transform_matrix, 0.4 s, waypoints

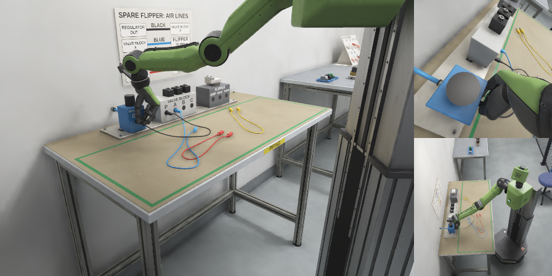R 585 -350 905, 32 27 -91, -62 -67 -41, 6, tips 10 35 123, 26 57 126, 4 55 126, -10 43 56. Base. Camera 278 670 1245, 5 -93 -37, -100 -5 -1
matrix: 0.717 -0.619 0.320 0.585 -0.695 -0.668 0.267 -0.350 0.049 -0.414 -0.909 0.905; gripper: 0.006; thumb: 0.010 0.035 0.123; index: 0.026 0.057 0.126; middle: 0.004 0.055 0.126; ring: -0.010 0.043 0.056
base: 0.000 0.000 0.000

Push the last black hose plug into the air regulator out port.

matrix: 0.716 -0.608 0.343 0.596 -0.695 -0.667 0.268 -0.352 0.066 -0.430 -0.900 0.909; gripper: 0.000; thumb: 0.018 0.062 0.112; index: 0.021 0.040 0.119; middle: 0.005 0.041 0.118
